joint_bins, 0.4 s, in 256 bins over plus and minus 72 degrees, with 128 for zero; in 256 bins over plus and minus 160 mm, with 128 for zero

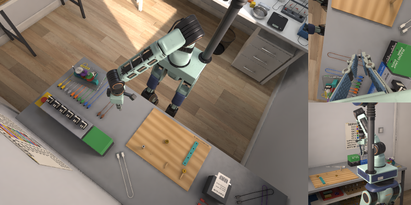R joints -20 34 -43 104 28 54 23, 499 -108 203, 0 0 -100, 86 51 0, 14. Torso joints 405. Base. Camera 781 187 1173, -39 -14 -91, -56 82 11

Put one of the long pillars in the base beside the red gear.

151 128 127 125 128 131 104 17 128 128 128 128
